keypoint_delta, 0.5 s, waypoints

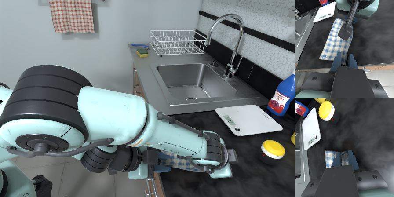R 257 461 330, 55 74 37, 4 42 -91, 24. L 71 462 326, 75 58 31, 4 42 -90, 24. Camera 1312, 2 57 82, 100 -4 0

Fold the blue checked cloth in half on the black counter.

R496475497498505495498505485 L496473497498507488498508498
